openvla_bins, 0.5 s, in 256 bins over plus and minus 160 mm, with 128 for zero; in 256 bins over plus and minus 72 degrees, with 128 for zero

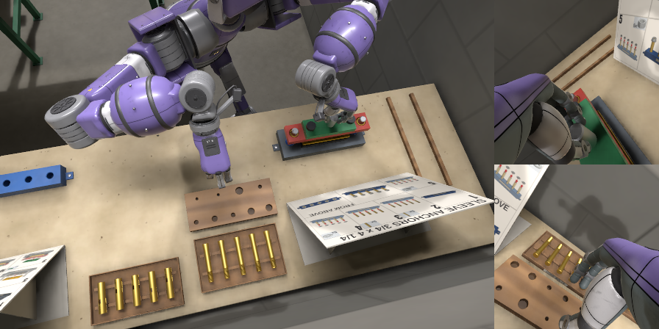R -66 8 747, -4 31 95, 24 93 -29, 46, tips 15 17 124, 24 77 125, 6 78 125, -10 41 66. L 250 -133 856, -4 30 95, -99 11 -8, 18, tips 16 -29 124, 23 -63 125, 6 -63 124, -10 -42 57. Base. Camera 920, 4 -31 -95

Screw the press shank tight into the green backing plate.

128 128 128 128 128 128 121 128 128 128 128 128 128 128 128 128 128 128 128 128 128 128 125 147 188 9 128 128 128 128 128 128 128 128 128 127 127 127 128 128 128
